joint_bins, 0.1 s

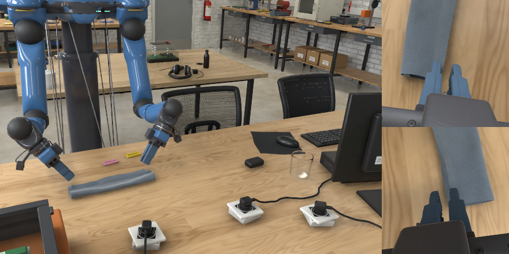R joints 11 17 96 39 -103 -93, 568 -173 46, 21 58 -79, 97 0 26, 14. L joints 3 15 100 36 -100 -85, 560 107 47, 21 -58 -79, -97 -2 -25, 14. Torso joints 549. Camera 1724 -284 696, -83 41 -38, 43 90 4

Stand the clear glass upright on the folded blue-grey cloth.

127 133 131 129 128 131 38 134 131 131 129 124 139 39 128
